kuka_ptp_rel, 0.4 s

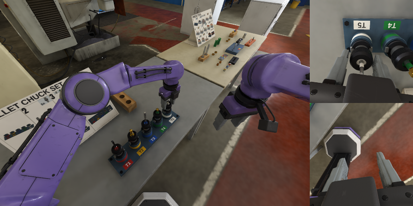R joints 155 68 49 131 -24 -113 81, 356 -248 1103, 1 0 -100, 19 -98 0, 59. L joints 114 -13 48 54 -17 -85 -69, 559 -70 973, 0 1 -100, -60 80 0, 49. Torso joints 757. Base. Head 0 49. Camera 128 0 1470, 66 0 -75, 0 -100 0

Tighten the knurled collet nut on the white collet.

L: PTP_REL {A1 -0.09, A2 -0.01, A3 -0.04, A4 -0.11, A5 0.03, A6 -0.04, A7 -0.04}
L: GRIP(38.3)
